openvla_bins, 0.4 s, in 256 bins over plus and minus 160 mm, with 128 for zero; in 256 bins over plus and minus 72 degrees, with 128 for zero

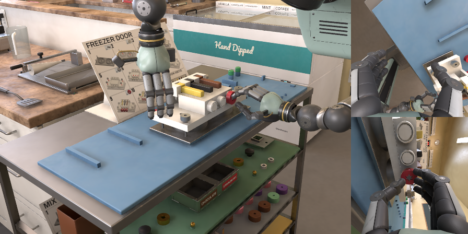R 207 -55 1229, -75 -24 61, -4 -91 -41, 17, tips 0 -18 145, 23 17 147, 0 17 147, -23 16 146. L -50 -38 962, 4 91 42, -24 -40 89, 98, tips 0 59 145, 23 -58 147, 0 -57 147, -23 -58 147. Base. Camera 566, -4 -91 -42

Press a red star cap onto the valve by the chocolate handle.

126 127 130 128 128 128 18 128 133 127 128 125 127 128 126 128 128 125 127 128 128 128 128 128 128 200 128 128 128 128 128 128 128 128 128 128 128 128 128 128 128
